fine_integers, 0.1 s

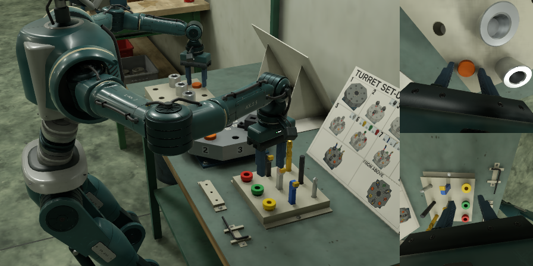R 429 -401 152, 0 0 -100, -97 -25 0, 50. L 511 385 63, 0 0 -100, -70 72 0, 54. Base. Camera -49 -1308 798, 28 84 -47, 94 -34 -4
42920,-40113,15231,24833,-19204,26,5043,51084,38455,6290,-11828,29072,3,5399,0,0,0

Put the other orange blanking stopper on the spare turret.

42918,-40108,15235,24834,-19203,26,5043,51039,38305,6248,-11809,29043,3,2650,-18,0,0
